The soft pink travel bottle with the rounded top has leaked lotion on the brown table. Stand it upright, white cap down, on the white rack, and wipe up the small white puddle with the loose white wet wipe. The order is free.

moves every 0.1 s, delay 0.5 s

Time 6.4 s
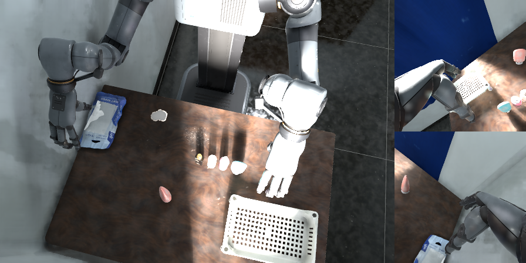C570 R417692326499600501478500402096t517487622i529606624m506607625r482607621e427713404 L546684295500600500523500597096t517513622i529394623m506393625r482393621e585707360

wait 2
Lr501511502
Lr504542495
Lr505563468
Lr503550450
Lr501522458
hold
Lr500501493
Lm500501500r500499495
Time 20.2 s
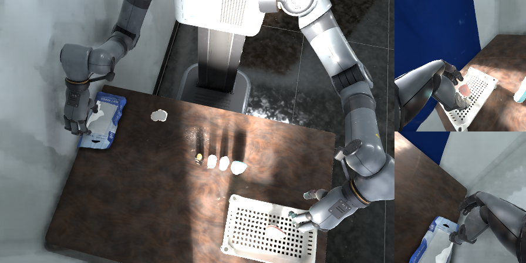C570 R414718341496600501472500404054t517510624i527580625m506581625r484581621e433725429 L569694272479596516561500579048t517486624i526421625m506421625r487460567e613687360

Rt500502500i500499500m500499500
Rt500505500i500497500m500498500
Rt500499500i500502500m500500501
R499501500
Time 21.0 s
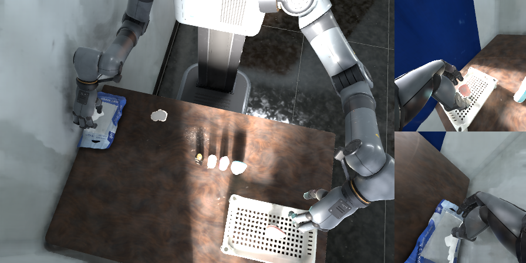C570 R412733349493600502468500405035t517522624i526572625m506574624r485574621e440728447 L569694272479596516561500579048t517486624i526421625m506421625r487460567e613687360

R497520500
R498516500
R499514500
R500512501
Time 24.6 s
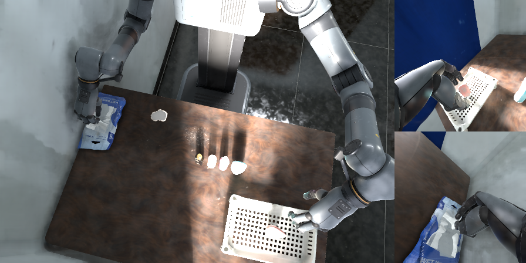C570 R412734352493600502468499405000t517539621i524556623m506553623r487553621e441728451 L568694272479596516561500579048t517486624i526421625m506421625r487460567e613687360

Rt500506500i500495500
Rt500505500r500501500
Rt500502499i500498499m500499499
R494501499499500501500t500499500i500502500m500502500r500503500
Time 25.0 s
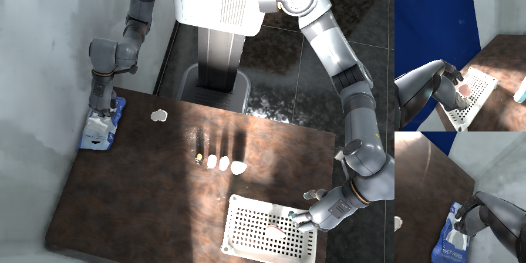C570 R428728355497600507468506405003t517535624i524557625m506551625r487550621e443729448 L569694272479597516561500579048t517486624i526421625m506421625r487460567e613687360

R486504497t500490500i501510500m500512501r499508500
R479507495499500501500t500483500i501516500m500516500r498518500
R474508493498500501500t500483500i502517500m500517500r499514500
R472509493497500502500m500511500r499509500
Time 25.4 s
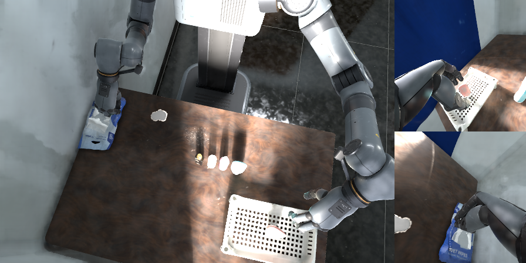C570 R431728355498600508468507405000t517540624i524553625m506551625r487551621e444729447 L568694272479597516561500579048t517486624i526421625m506421625r487460567e613687360

R472509493497500502500m500506500r499506500
R476511495497500502500
R480514496498500502500
R486517497
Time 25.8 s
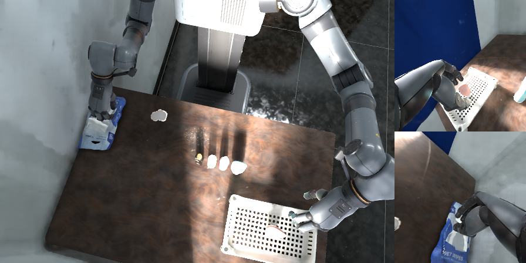C570 R424730353497600507468505405020t517528624i525564625m506564625r486564621e443729447 L569694272479596516561500579048t517486624i526421625m506421625r487460567e613687360

R491517498499500501500
R495516500
R498515501
R499514500
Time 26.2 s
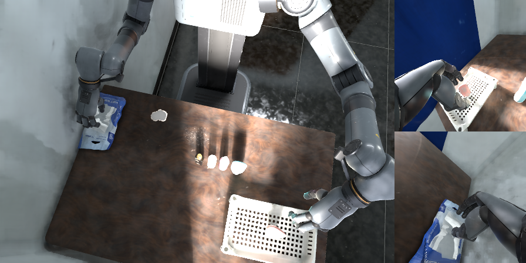C570 R413734350494600503469501405035t516521624i526572625m506572625r485572621e441728448 L569694272479596516561500579048t517486624i526421625m506421625r487460567e613687360

R499514500
R500510500
R500505501
Ri500501499
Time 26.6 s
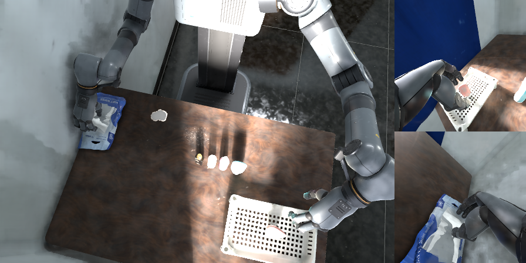C570 R409742350493600502469500405036t516521624i526572625m506573625r485573621e442728451 L569694272479596516561500579048t517486624i526421625m506421625r487460567e613687360

Rt501501500
hold
hold
hold
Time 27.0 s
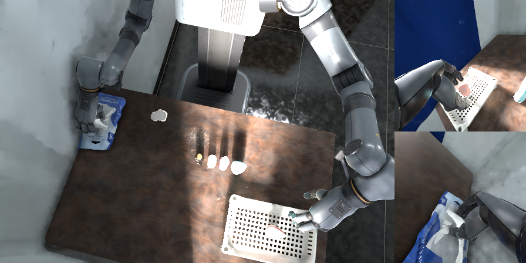C570 R409746350493600502469499405035t516521624i526572625m506572624r485573621e442728452 L569694272479596516561500579048t517486624i526421625m506421625r487460567e613687360

Ri500500501
Rm500501500
Rt501500500
hold
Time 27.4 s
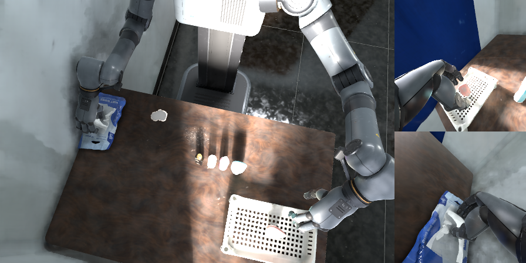C570 R409746350493600501469499405035t517521624i526573624m506572624r485573621e442728452 L569694272479596516561500579048t517486624i526421625m506421625r487460567e613687360

Rm500501501
hold
Rt500499500
hold
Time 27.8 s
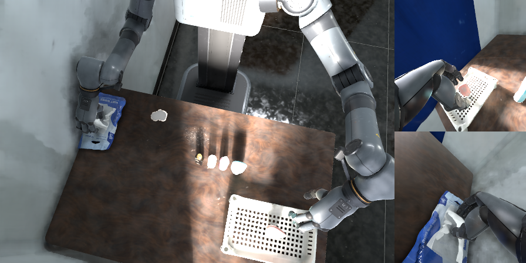C570 R409746350493600501469499405035t517521624i526572625m506572624r485573621e442728452 L569694272479596516561500579048t517486624i526421625m506421625r487460567e613687360

hold
hold
hold
hold
